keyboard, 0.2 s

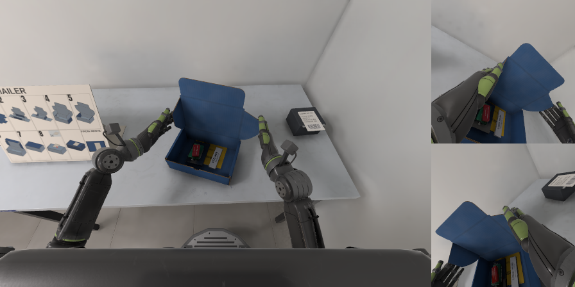R 83 431 336, -81 26 52, 56 10 82, 30, tips 55 104 74, 27 145 94, 5 153 102, -18 144 98, -40 123 85. L -117 435 351, 96 25 14, 17 -9 -98, 27, tips 55 -104 74, 26 -139 103, 4 -154 102, -18 -144 98, -40 -123 85. Base. Head 0 55. Camera 1419, 0 82 57, 100 0 0

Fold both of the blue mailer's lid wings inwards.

R> d3 w1 x1 index 0 0 1 L> a15 w11 i1 e3 l2 x1 index 0 0 -2
